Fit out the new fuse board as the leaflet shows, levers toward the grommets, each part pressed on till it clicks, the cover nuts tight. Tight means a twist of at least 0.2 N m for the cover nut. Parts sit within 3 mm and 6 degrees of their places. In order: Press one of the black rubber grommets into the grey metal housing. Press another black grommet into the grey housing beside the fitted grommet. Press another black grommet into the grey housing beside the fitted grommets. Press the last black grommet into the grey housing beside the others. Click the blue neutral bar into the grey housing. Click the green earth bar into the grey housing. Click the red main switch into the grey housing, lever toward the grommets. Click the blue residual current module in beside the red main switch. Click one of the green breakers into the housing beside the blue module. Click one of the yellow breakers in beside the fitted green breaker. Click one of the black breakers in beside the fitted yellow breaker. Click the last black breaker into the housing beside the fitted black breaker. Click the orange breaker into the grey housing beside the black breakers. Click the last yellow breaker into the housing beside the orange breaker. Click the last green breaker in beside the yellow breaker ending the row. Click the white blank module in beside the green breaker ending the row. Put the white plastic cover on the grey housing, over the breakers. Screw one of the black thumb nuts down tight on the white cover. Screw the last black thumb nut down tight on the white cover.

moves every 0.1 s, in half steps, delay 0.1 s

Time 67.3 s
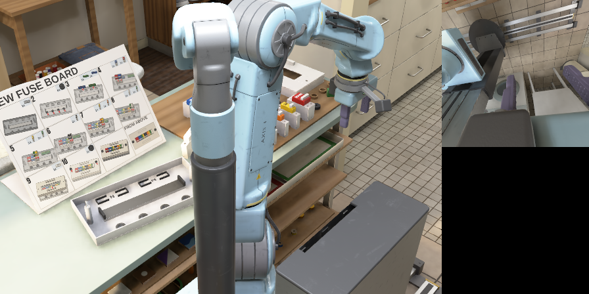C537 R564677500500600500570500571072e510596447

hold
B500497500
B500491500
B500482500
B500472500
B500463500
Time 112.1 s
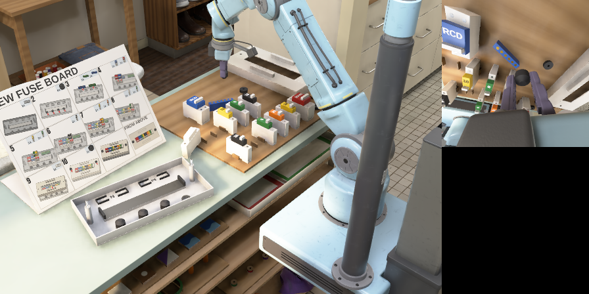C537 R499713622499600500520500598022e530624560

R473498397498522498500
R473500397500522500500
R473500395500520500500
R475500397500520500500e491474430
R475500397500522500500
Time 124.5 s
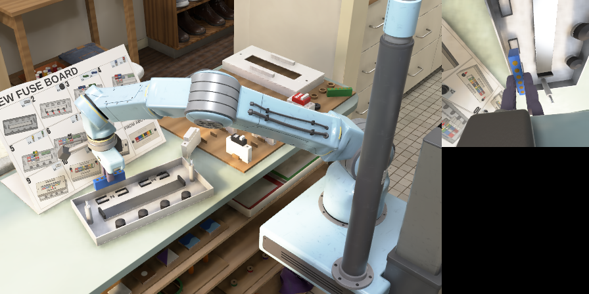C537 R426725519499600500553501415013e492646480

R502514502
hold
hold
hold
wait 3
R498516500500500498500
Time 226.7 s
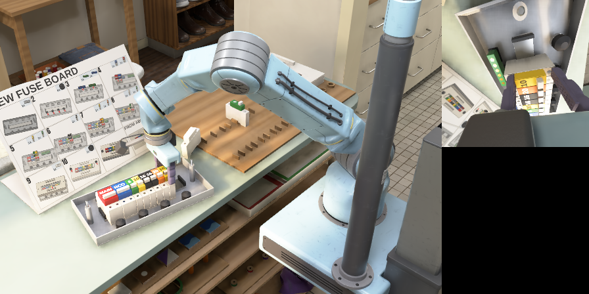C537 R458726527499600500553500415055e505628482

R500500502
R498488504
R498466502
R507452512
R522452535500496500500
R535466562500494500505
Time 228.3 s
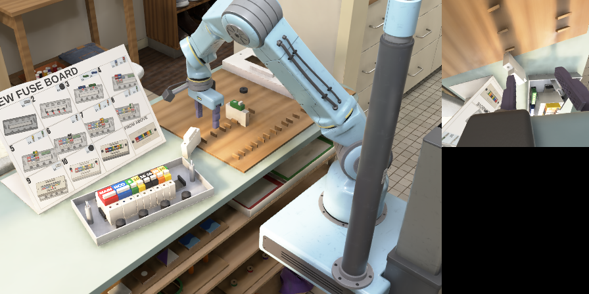C537 R485715572500600499565500424060e513617513

R552500589502492500500
R552500587500492498500
R552500587500492500500
R545502574500494500500
R537500560500496500500
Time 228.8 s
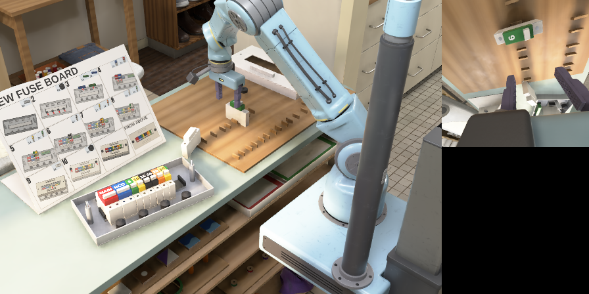C537 R499715596500600500571500430060e515619532

R522500539500496500500
R509500516
hold
hold
hold
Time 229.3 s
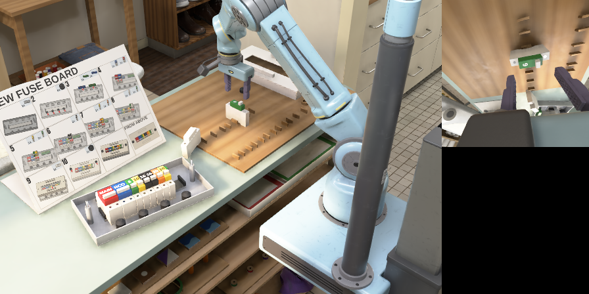C537 R504715605500600499573500432060e517621539

hold
R504518498502502500500
R506536498
R506540498
R506536498500502500500
R506530498
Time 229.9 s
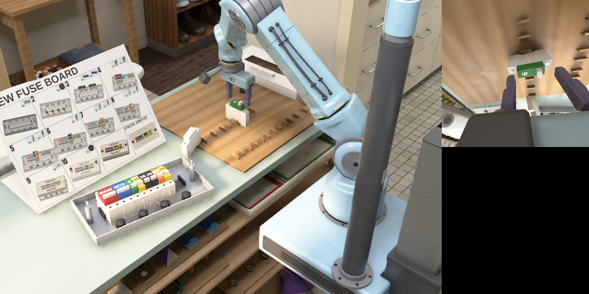C537 R505722605500600500572500431060e515623540

R502526498
R502516498
hold
hold
R500500500500500500460
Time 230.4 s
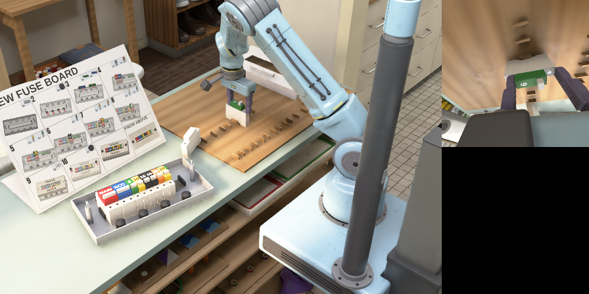C537 R506727605500600500572500430060e514625542

R500500500500500500460
R500500500500500500460
R500500500500500500460
R500498500500500500490
R500498500500500500490
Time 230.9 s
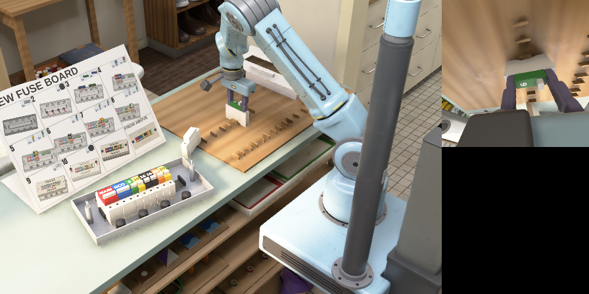C537 R506727605500600500572500430044e514625542

R500500500500500500490
R500500500
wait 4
R500474500
R498446500
R496422494
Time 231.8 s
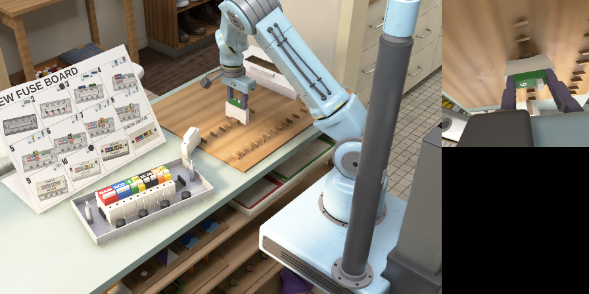C537 R506723605500600500572500430044e515624541

R491412486
R476424459500504500500e515466441
R459450432500508500500
R448472413500508498500
R448484409500508500500
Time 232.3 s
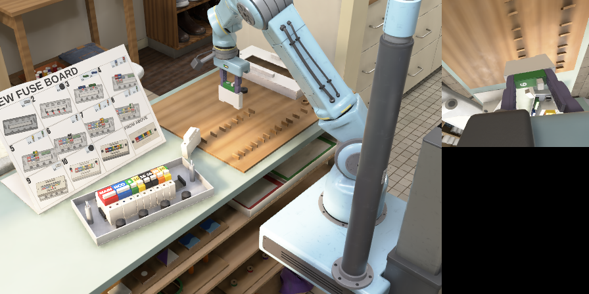C537 R499705594500600500569500428044e520615528

R448494407500508500500
R446496409500508500500
R446498409498508500500
R448500409498508500500
R448500407498508500500
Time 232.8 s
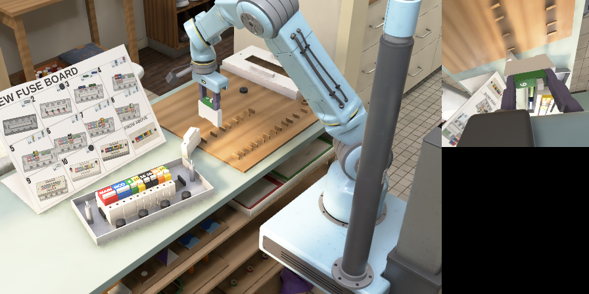C537 R485704569500600500563500423044e520612510

R448500407500508500500
R448500409500508500500
R446500409500508502500
R446500409498508502500
R450502414498508500500e491516445
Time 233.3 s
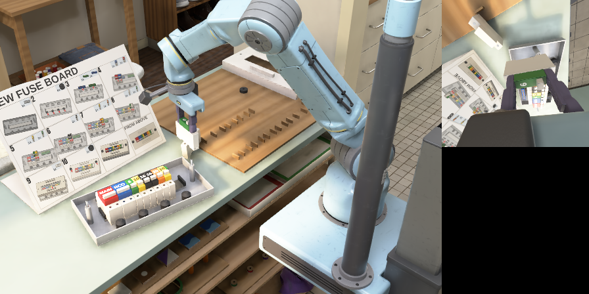C537 R471704544499600500557500418044e520613494

R459506428500506500500
R468510446500504500500
R483516473
R494520492
hold
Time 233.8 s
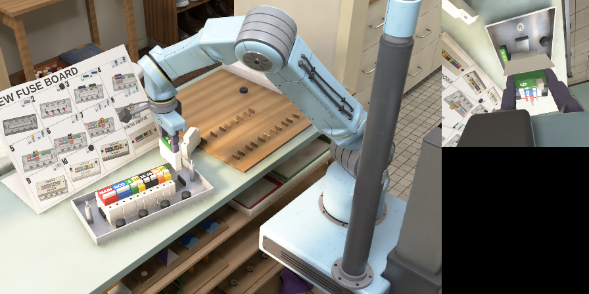C537 R463707530500600500553500415044e517617484

R502502500
hold
hold
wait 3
R498526498500502500500
R496552498
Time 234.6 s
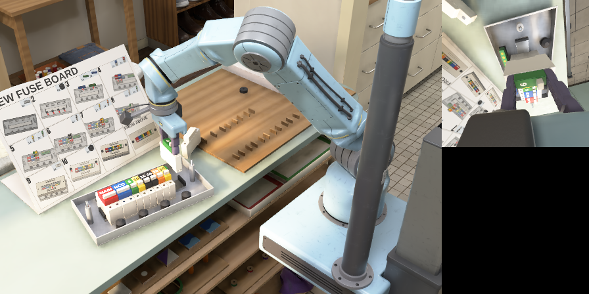C537 R463708530500600500553500415044e516617484

R496562498
R498556498
R500550498
R500542500
R500530500
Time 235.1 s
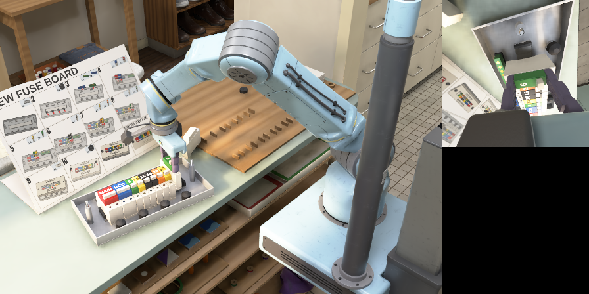C537 R462722529500600500553500415044e509623483

R500522500
R500518500
R500518500
hold
R502518500
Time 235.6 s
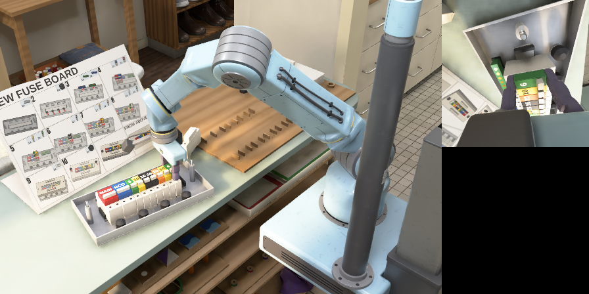C537 R462727529500600500553500415044e506626484

hold
hold
R500508500
R500500500
R500498500
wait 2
R500498500500502500515
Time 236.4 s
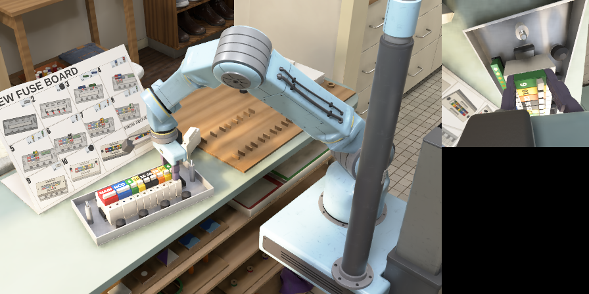C537 R462727529500600500553500415044e506626484

R500498500500502500511
hold
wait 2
R498500502
R498486502
R500462502
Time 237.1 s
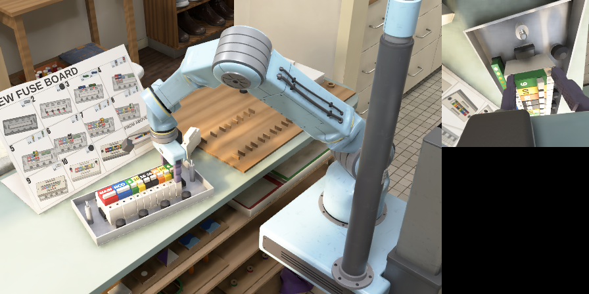C537 R462727529500600500552500415055e506626484

R502454506500488500500
R505466516502466500500
R509482524502450498505
R511490527502444496500
R509496528504440496500
